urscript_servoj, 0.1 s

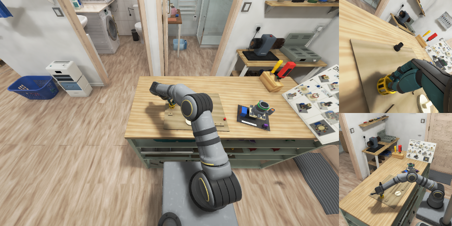R joints -13 54 22 70 -59 73 117, 573 140 47, 0 0 -100, 44 -90 0, 1, tips 12 33 105, 20 45 106, 6 47 105. Torso joints 590. Base. Head 0 53. Camera 14 159 674, 60 0 -80, 0 -100 0
servoj([-0.2328, 0.9388, 0.3868, 1.2138, -1.0255, 1.2733, 2.0385])
rq_move(253)
set_thumb([0.012, 0.033, 0.105])
set_index([0.020, 0.045, 0.106])
set_middle([0.006, 0.047, 0.105])
set_torso([0.590])
set_base([0.000, 0.000, 0.0000])
set_head([-0.0011, 0.9236])

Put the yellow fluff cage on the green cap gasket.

servoj([-0.2296, 0.9133, 0.3918, 1.2127, -1.0142, 1.2907, 2.0193])
rq_move(255)
set_thumb([0.013, 0.044, 0.100])
set_index([0.019, 0.040, 0.104])
set_middle([0.005, 0.041, 0.102])
set_head([0.0012, 0.9238])
